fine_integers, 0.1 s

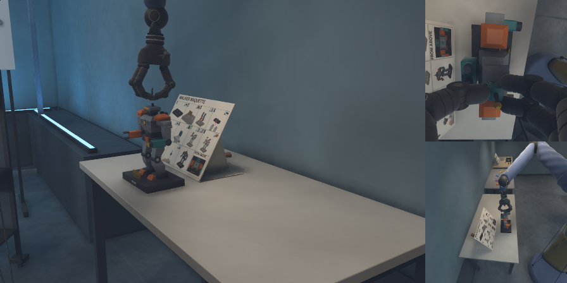R 193 -726 292, -5 7 -100, -67 74 9, 11, tips 0 -19 158, 15 14 160, -15 15 160. Base. Camera -1107 -1105 437, 97 13 -21, 13 -99 0
19342,-72561,29175,11208,-29058,-1393,1066,0,-1871,15822,1517,1412,15994,-1517,1478,16020,0,0,0

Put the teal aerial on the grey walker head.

19382,-72472,28852,11208,-29057,-1400,0,0,-1412,15524,1517,887,15728,-1517,937,15761,0,1,2
